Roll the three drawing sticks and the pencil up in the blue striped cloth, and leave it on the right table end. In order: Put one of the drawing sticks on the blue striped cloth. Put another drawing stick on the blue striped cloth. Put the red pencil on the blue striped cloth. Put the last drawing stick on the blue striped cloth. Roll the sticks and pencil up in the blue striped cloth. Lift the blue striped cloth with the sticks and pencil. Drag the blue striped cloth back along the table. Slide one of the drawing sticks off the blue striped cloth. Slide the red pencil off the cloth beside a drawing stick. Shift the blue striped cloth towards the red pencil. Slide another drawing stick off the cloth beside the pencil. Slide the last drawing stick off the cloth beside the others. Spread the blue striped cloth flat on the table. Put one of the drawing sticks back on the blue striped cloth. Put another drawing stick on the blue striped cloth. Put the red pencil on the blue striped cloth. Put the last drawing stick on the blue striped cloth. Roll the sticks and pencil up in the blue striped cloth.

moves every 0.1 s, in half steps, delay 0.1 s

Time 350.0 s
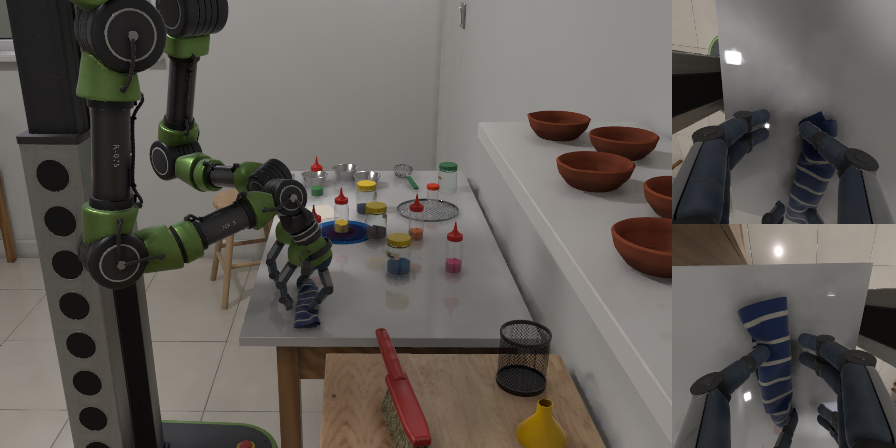C522 R479669575481598499402481499032t500475646i512523647m488523647e400620530 L471671609484599500599516500032t500525645i512477647m488476647e399617668

hold
hold
Lt500500501
Lt500500501
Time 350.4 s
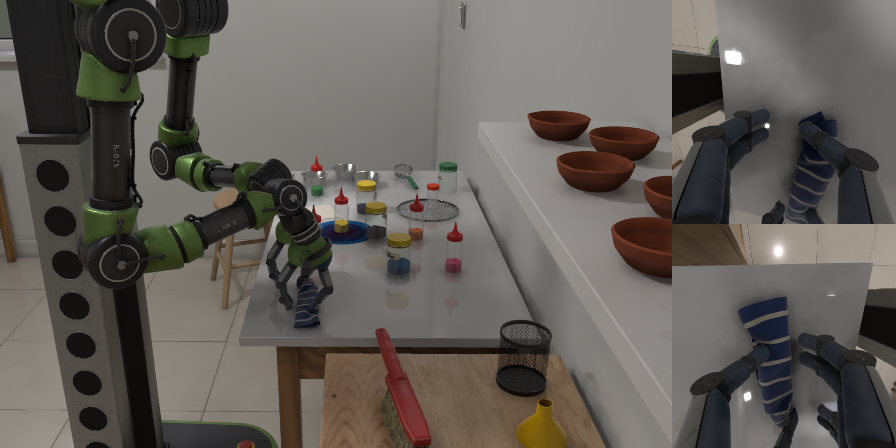C522 R479669575481598499402481499032t500475646i512523647m488523647e400620530 L471671609484599500599516500032t500525645i512477647m488476647e399617668

Lt500500501
Lt500500499
hold
hold
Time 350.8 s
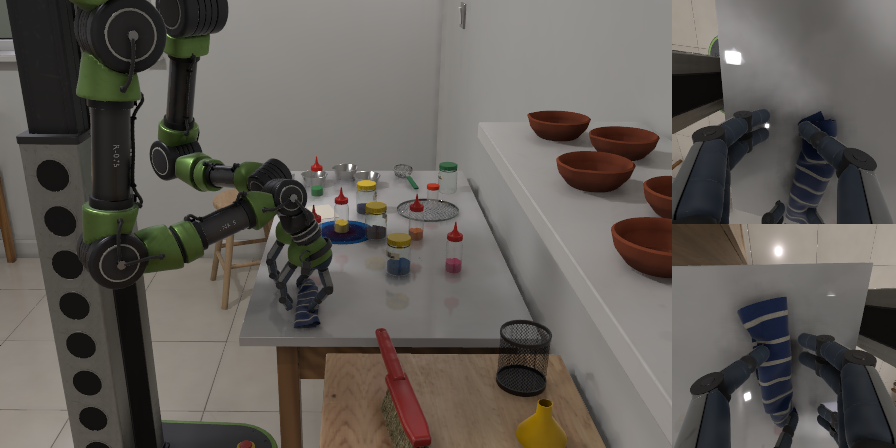C522 R479669575481598499402481499032t500475646i512523647m488523647e400620530 L471671609485599500599515500031t500525646i512477647m488476647e399617668

hold
Lt500500501
hold
hold
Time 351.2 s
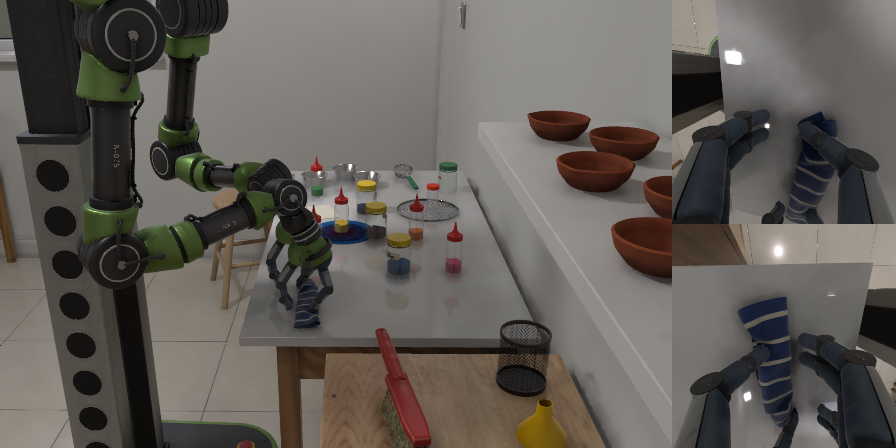C522 R479669575481598499402481499032t500475646i512523647m488523647e400620530 L471672609484599500599516500031t500525645i512477647m488476647e399617668

hold
hold
hold
hold
